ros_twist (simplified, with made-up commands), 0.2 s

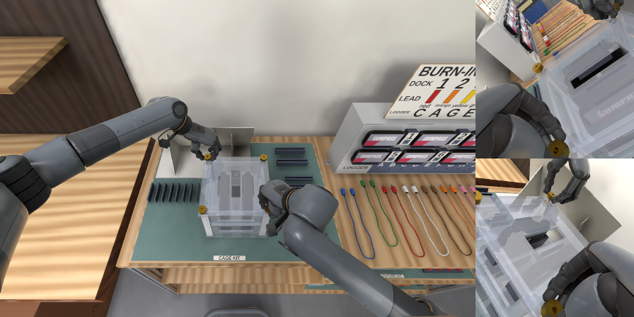R 406 -92 229, 0 2 -100, 92 40 1, 16, tips 17 28 123, 25 60 125, 6 62 125, -13 53 121. L 601 99 230, 0 1 -100, -9 100 1, 16, tips 18 -29 124, 25 -62 125, 6 -61 124, -13 -57 121. Base. Head -1 52. Camera 125 0 816, 62 -1 -78, -1 -100 0

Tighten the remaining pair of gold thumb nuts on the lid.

right_twist: {linear: {x: 0.005, y: -0.002, z: 0.002}, angular: {x: 0.01, y: -0.01, z: -1.87}}
right_gripper: {position: 0.001}
right_thumb: {thumb_x: 0.000, thumb_y: 0.000, thumb_z: 0.000}
right_index: {index_x: 0.000, index_y: 0.000, index_z: 0.000}
right_middle: {middle_x: 0.000, middle_y: 0.000, middle_z: 0.000}
right_ring: {ring_x: 0.000, ring_y: 0.000, ring_z: 0.000}
left_twist: {linear: {x: 0.000, y: 0.000, z: 0.000}, angular: {x: -0.01, y: 0.01, z: -1.85}}
left_gripper: {position: 0.001}
left_thumb: {thumb_x: 0.000, thumb_y: 0.000, thumb_z: 0.000}
left_index: {index_x: 0.000, index_y: 0.000, index_z: 0.000}
left_middle: {middle_x: 0.000, middle_y: 0.000, middle_z: 0.000}
left_ring: {ring_x: 0.000, ring_y: 0.000, ring_z: 0.000}
cmd_vel: {linear: {x: 0.000, y: 0.000}, angular: {z: 0.00}}
head: {pan: 0.00, tilt: 0.00}
